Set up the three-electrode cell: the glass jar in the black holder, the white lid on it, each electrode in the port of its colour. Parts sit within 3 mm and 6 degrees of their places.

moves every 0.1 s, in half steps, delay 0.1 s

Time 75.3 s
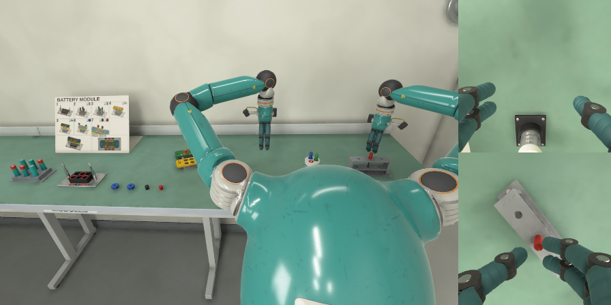C531 R638630467500600500435500424015t500483645i512516646m488516646e675575402 L528617468500600500514500599085t500552646i512450646m488450646e459569442

R500518500
R500516500
R499512498
R499510498
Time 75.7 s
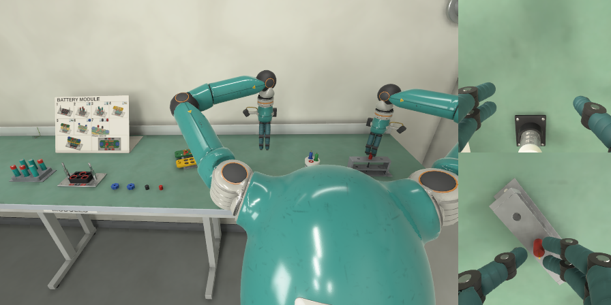C531 R638634467500600500435500424015t500483645i512516646m488516646e675576402 L528617468500600500514500599085t500552646i512450646m488450646e459569442

hold
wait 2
Rt500504500i500496500m500495500
hold
Rt500504500i500496500
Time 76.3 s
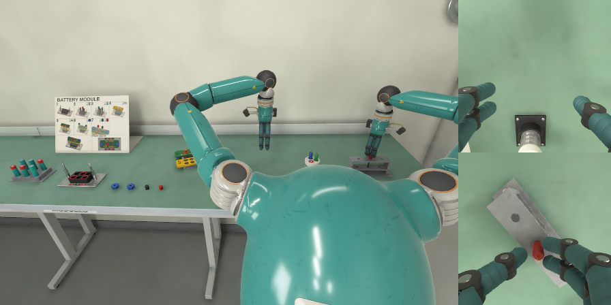C531 R637635466500600500435500424014t500484645i512516646m488516646e676577402 L528617468500600500514500599085t500552646i512450646m488450646e459569442

Rt500504500i500496500m500495500
Rt500504500i500496500m500495500
Rt500504500i500496500m500495500
Rt500499500i500500501m500495500
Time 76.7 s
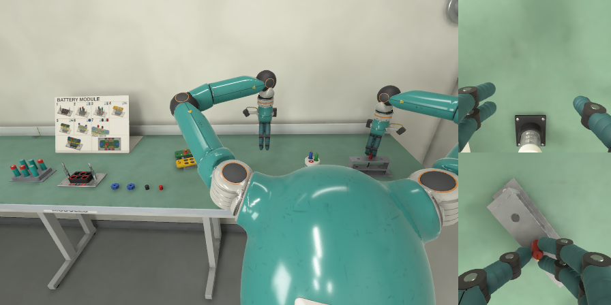C531 R637635466500600500435500424004t500489645i512511647m488510647e676577402 L528617468500600500514500599085t500552646i512450646m488450646e459569442

Rt500502499i500499499m500498499
Rt500506497i500496498m500496498
Rt500508497i500495498
Rm500496498
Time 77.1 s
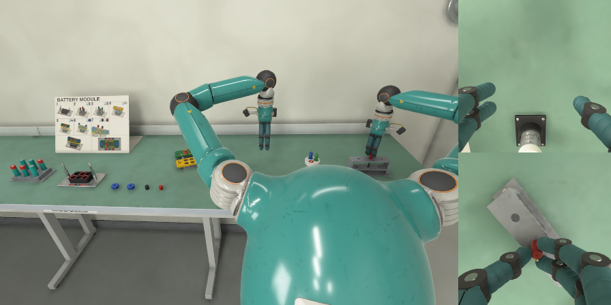C531 R637635466500600500435500424003t500489645i512510646m488508647e676577402 L528617468500600500514500599085t500552646i512450646m488450646e459569442

Rm500495498
Ri500495498
hold
hold
hold
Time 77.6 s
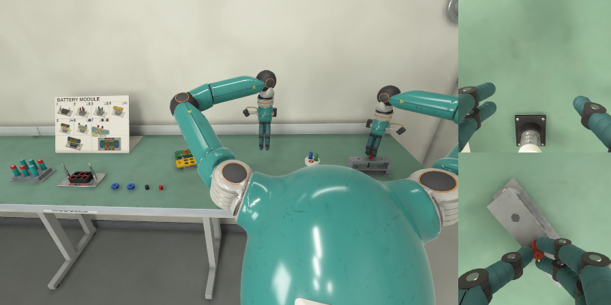C531 R637635466500600500435500424001t500490645i512510646m488508647e676577402 L528617468500600500514500599085t500552646i512450646m488450646e459569442

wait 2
R500498500
R500494500
R500490500
R500486500
R501482502
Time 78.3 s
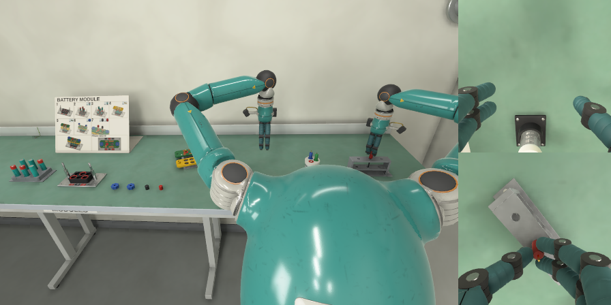C531 R637633466500600500435500424001t500490645i512510646m488508647e675576402 L528617468500600500514500599085t500552646i512450646m488450646e459569442

R501480502
R500476500
R498474501
R498472501
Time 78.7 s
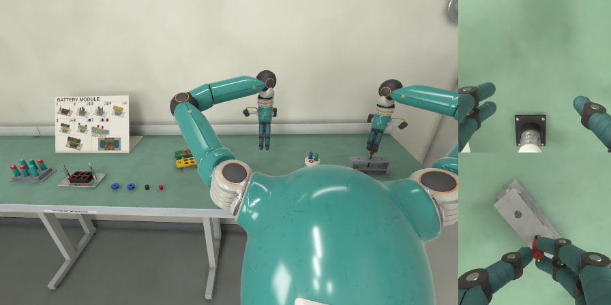C531 R637629467500600500435500424001t500490645i512510646m488508647e675575402 L528617468500600500514500599085t500552646i512450646m488450646e459569442

R500476500
R500484500
hold
hold
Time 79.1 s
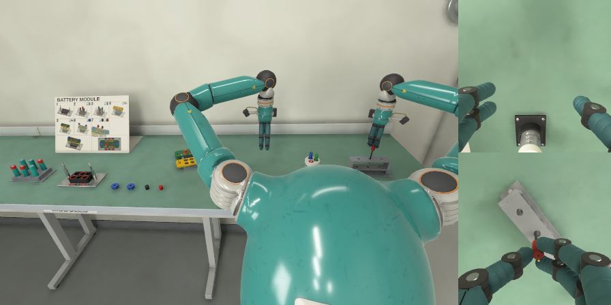C531 R637624467500600500435500424001t500490645i512510646m488508647e674574402 L528617468500600500514500599085t500552646i512450646m488450646e459569442

hold
R500490500
R500480500
R501472502
R503470501
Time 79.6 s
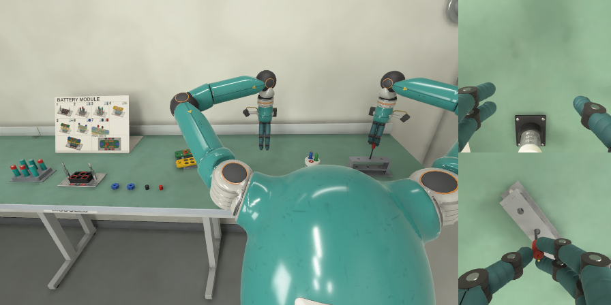C531 R637622467500600500435500424001t500490645i512510646m488508647e674573402 L528617468500600500514500599085t500552646i512450646m488450646e459569442

R502462499e491478500
R500452500e489476501
R497448499
R499452498
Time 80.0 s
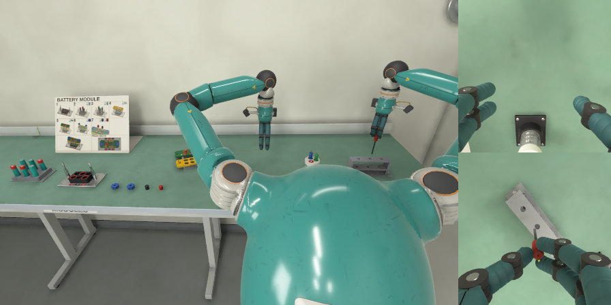C531 R637613467499600500435500424001t500490645i512510646m488508647e673569402 L528616468500600500514500599085t500552646i512450646m488450646e459569442

R493456499
R486462498
R474470497499500498500
R467478497
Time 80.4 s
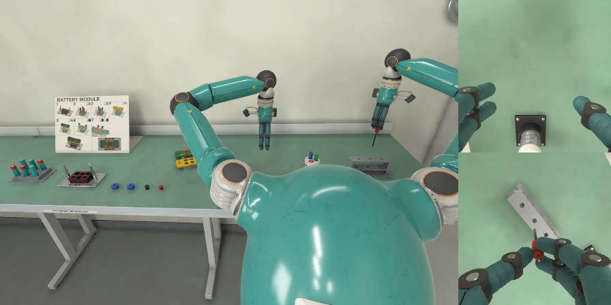C531 R635604466500600500435500424001t500490645i512510646m488508647e670566403 L528617468500600500514500599085t500552646i512450646m488450646e459569442

R458486497
R453494495
R448500495
R446502496
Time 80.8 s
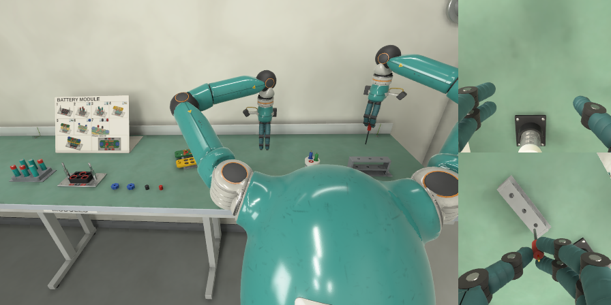C531 R626601465500600500435500424001t500490645i512510646m488508647e667564406 L528617468500600500514500599085t500552646i512450646m488450646e459569442

R445502494
R447502493
R446502491e478488513
R447502493
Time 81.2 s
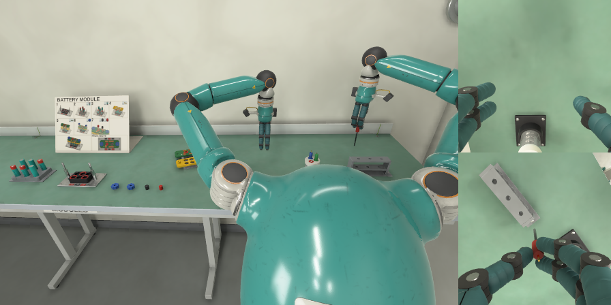C531 R615602464501600500435500424001t500490645i512510646m488508647e663563410 L528617468500600500514500599085t500552646i512450646m488450646e459569442

R445500494
R446498496
R446500496
R445500497
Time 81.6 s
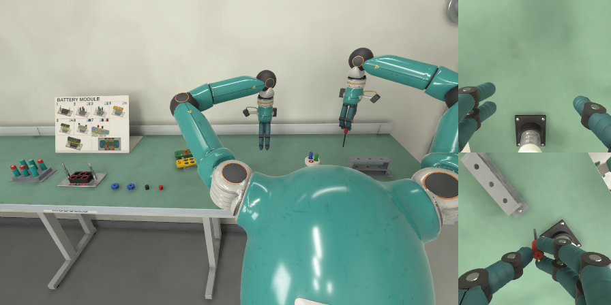C531 R603602463501600500435500424001t500490645i512510646m488508647e657561413 L528616468500600500514500599085t500552646i512450646m488450646e459569442

R445500497
R446498496
R447498493
R447500493501500502500
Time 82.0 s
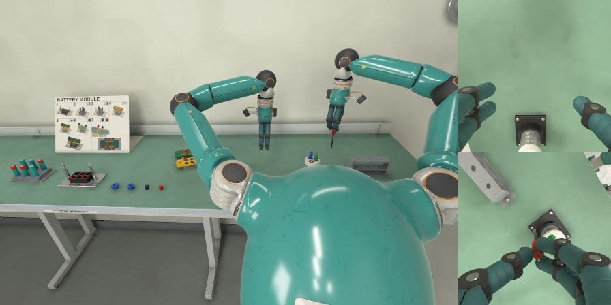C531 R591601462500600500435500424001t500490645i512510646m488508647e650559417 L528617468500600500514500599085t500552646i512450646m488450646e459569442

R445500494
R447498493
R459498494
R471498496
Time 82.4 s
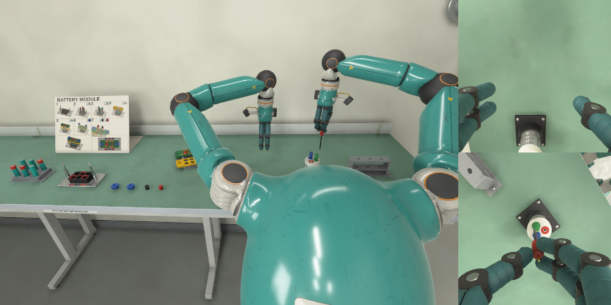C531 R580601460500600500435500424001t500490645i512510646m488508647e643558421 L528617468500600500514500599085t500552646i512450646m488450646e459569442

R477500498e478488505
R480502501e482492505
R484508499
R489516501
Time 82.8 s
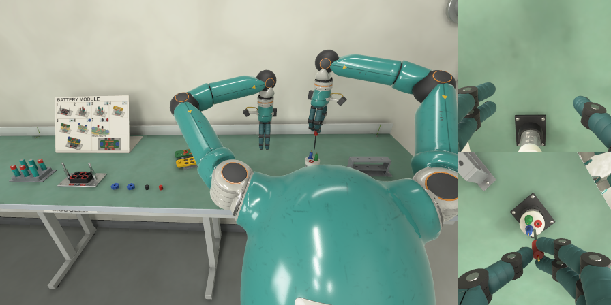C531 R575601460500600500435500424001t500490645i512510646m488508647e639556422 L528616468500600500514500599085t500552646i512450646m488450646e459569442

R496520500
R499522498
R502524499
R500524500
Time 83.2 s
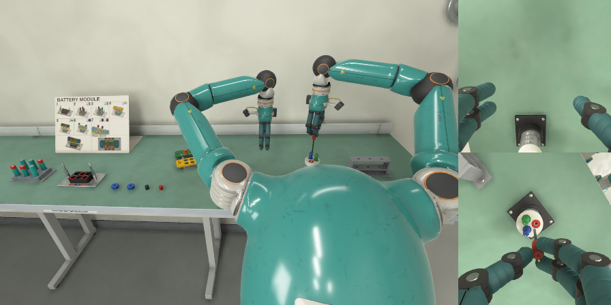C531 R574606460500600500435500424001t500490645i512510646m488508647e639559423 L528617468500600500514500599085t500552646i512450646m488450646e459569442

R500524500
R500522500
R501514502
hold
